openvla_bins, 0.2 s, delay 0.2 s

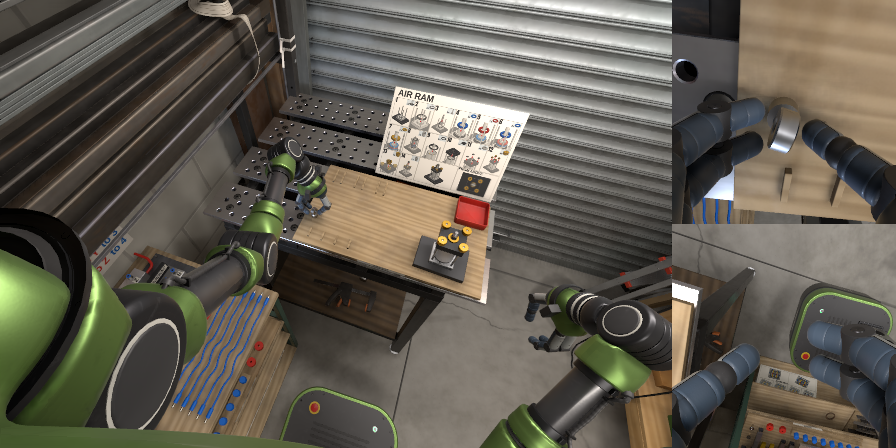R 428 223 660, 0 56 83, 6 83 -56, 29, tips 0 -24 145, 12 22 146, -12 22 147. L -72 -47 1009, -1 55 83, 95 26 -17, 22, tips 0 20 146, 12 -20 146, -12 -20 146. Base. Camera 859, 0 -56 -83

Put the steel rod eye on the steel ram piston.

128 128 128 128 128 128 58 128 128 128 128 128 128 128 128 128 128 128 128 128 128 128 17 128 126 128 128 130 128 128 131 128 128 128 128
